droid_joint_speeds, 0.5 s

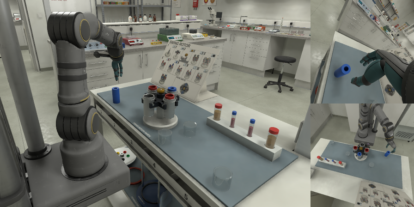R joints -51 -1 -5 109 9 35 -14, 346 334 152, 0 0 -100, 59 81 0, 50, tips 12 8 104, 18 70 106, 3 71 106. Torso joints 501. Base. Camera -66 -589 462, 51 75 -42, 83 -56 1

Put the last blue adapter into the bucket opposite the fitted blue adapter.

[-0.02, 0.09, 0.04, 0.03, -0.04, -0.12, 0.06, 0.38, 0.000, 0.000, 0.000, 0.000, 0.000, 0.000, 0.000, 0.000, 0.000, 0.000, 0.000, 0.000, 0.000]
